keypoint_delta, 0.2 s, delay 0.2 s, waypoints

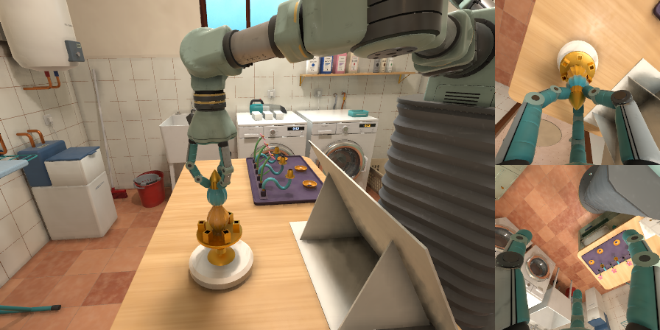R 587 -119 1034, 0 100 0, -88 0 -48, 142, tips 0 -82 147, 71 41 147, -71 41 147. L -71 222 460, 0 100 -1, 40 1 92, 19, tips 0 17 145, 13 -12 145, -16 -7 145. Base. Camera 452, -1 38 93, 100 2 0

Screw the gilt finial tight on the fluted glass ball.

R501500500499499501499499501 L501500502504500504499500496t500502500i501499500m499499500 B500500500
